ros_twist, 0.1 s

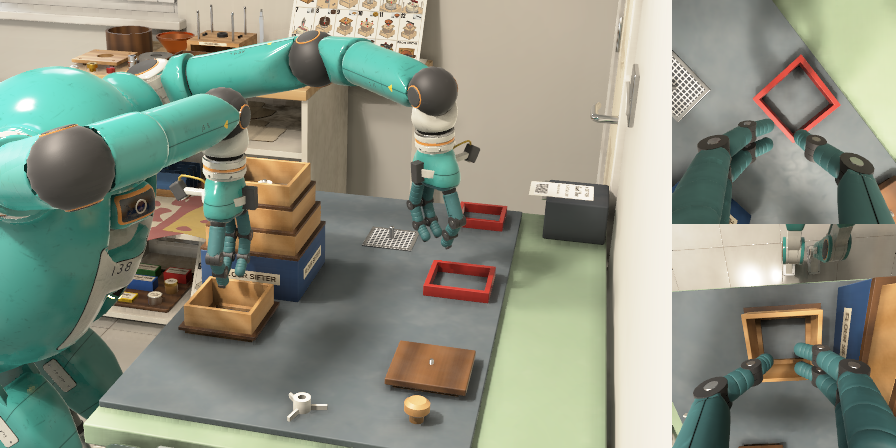R 371 -159 93, 0 0 -100, 1 100 0, 22, tips 0 -20 145, 12 19 147, -12 19 147. L 646 45 100, 8 9 -99, 72 -69 -1, 22, tips 0 20 145, 12 -19 147, -12 -19 146. Base. Camera 832 -1354 688, -23 90 -38, 97 25 1

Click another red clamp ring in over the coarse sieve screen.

right_twist: {linear: {x: 0.000, y: 0.000, z: 0.000}, angular: {x: 0.00, y: 0.00, z: 0.00}}
right_gripper: {position: 0.022}
right_thumb: {thumb_x: 0.000, thumb_y: 0.000, thumb_z: 0.000}
right_index: {index_x: 0.000, index_y: 0.000, index_z: 0.000}
right_middle: {middle_x: 0.000, middle_y: 0.000, middle_z: 0.000}
left_twist: {linear: {x: 0.109, y: 0.022, z: -0.086}, angular: {x: 0.04, y: -0.03, z: -0.03}}
left_gripper: {position: 0.022}
left_thumb: {thumb_x: 0.000, thumb_y: 0.000, thumb_z: 0.000}
left_index: {index_x: 0.000, index_y: 0.000, index_z: 0.000}
left_middle: {middle_x: 0.000, middle_y: 0.000, middle_z: 0.000}
cmd_vel: {linear: {x: 0.000, y: 0.000}, angular: {z: 0.00}}
